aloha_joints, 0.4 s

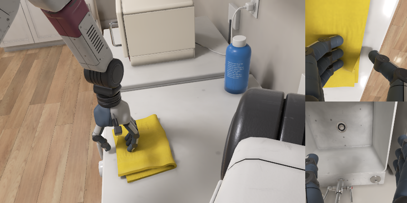R joints 145 3 55 86 142 72 149, 507 22 547, 0 0 -100, 0 100 0, 126, tips 0 -75 145, 23 74 147, 0 74 147, -23 74 147. L joints 152 29 -41 114 9 -23 -51, 346 548 326, -2 0 -100, -99 -11 2, 42, tips 0 30 145, 23 -29 147, 0 -29 146, -23 -29 146. Torso joints 186. Camera 430 -73 901, 3 81 -58, 99 -11 -9
[2.660, 0.509, -0.712, 1.985, 0.156, -0.406, -0.884, 0.33, 0.000, 0.030, 0.145, 0.023, -0.029, 0.147, 0.000, -0.029, 0.146, -0.023, -0.029, 0.146, 2.523, 0.047, 0.960, 1.505, 2.485, 1.250, 2.598, 1.00, 0.000, -0.075, 0.145, 0.023, 0.074, 0.147, 0.000, 0.074, 0.147, -0.023, 0.074, 0.147, 0.186]

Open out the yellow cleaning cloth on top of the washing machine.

[2.664, 0.512, -0.715, 1.990, 0.154, -0.402, -0.887, 0.31, 0.000, 0.028, 0.145, 0.023, -0.027, 0.147, 0.000, -0.027, 0.147, -0.023, -0.027, 0.147, 2.524, 0.047, 0.961, 1.505, 2.484, 1.249, 2.599, 1.00, 0.000, -0.075, 0.145, 0.023, 0.074, 0.147, 0.000, 0.074, 0.147, -0.023, 0.074, 0.147, 0.186]
